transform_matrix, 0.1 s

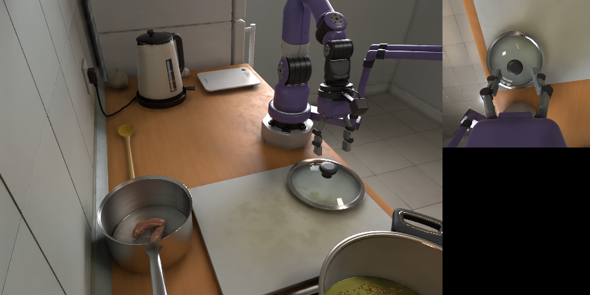R 185 155 123, 22 18 -96, 64 -77 0, 56. Camera 800 205 543, -71 -38 -59, -47 88 -1
matrix: 0.735 0.643 0.217 0.185 0.617 -0.766 0.178 0.155 0.281 0.003 -0.960 0.123; gripper: 0.056

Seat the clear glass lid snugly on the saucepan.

matrix: 0.735 0.643 0.216 0.184 0.618 -0.766 0.179 0.156 0.280 0.002 -0.960 0.111
